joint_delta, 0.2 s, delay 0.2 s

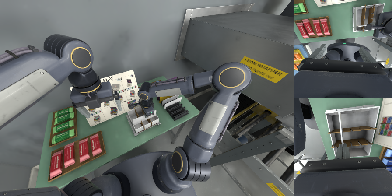R joints 17 30 49 115 -45 65 -43, 375 -110 974, 0 0 -100, 98 19 0, 2. L joints -37 5 8 92 -15 97 45, 300 82 1211, 0 0 -100, 0 -100 0, 110. Torso joints 522. Base. Camera 47 -21 1533, 64 -18 -75, -27 -96 0

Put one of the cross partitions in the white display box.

R494544467524442454538498 L500500500501500500500500 B500500500
